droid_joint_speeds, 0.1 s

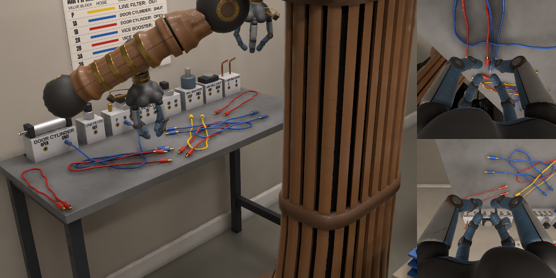R joints 70 61 -72 125 70 -115 -1, 569 -367 275, 11 1 -99, 70 71 8, 33, tips 0 -26 178, 26 0 179, 0 26 179, -26 0 179. L joints 57 64 -101 121 67 -91 -98, 531 171 93, -5 -9 -99, 96 29 -7, 34, tips 0 27 179, 26 0 179, 0 -27 179, -26 0 179. Torso joints 385. Base. Camera -836 1109 766, 69 -60 -40, -67 -74 -4

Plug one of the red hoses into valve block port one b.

[0.00, 0.00, 0.00, 0.00, 0.00, 0.00, 0.00, 0.83, 0.000, 0.000, 0.000, 0.000, 0.000, 0.000, 0.000, 0.000, 0.000, 0.000, 0.000, 0.000, -0.04, -0.02, -0.29, -0.04, -0.41, 0.04, 0.05, 0.83, 0.000, 0.000, 0.000, 0.000, 0.000, 0.000, 0.000, 0.000, 0.000, 0.000, 0.000, 0.000, 0.000, 0.000, 0.000, 0.00]
